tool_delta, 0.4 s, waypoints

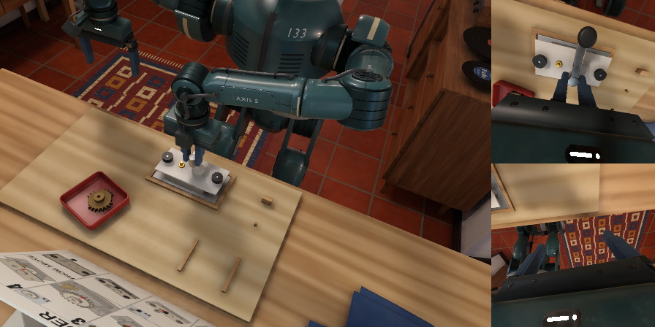R -263 563 747, 0 100 0, -96 0 30, 110. L -51 638 533, 0 100 0, 92 0 -39, 19. Base. Camera 737, 8 77 63, 99 -11 0

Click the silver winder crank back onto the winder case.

R500500500 L508468510500500500481 B500500500
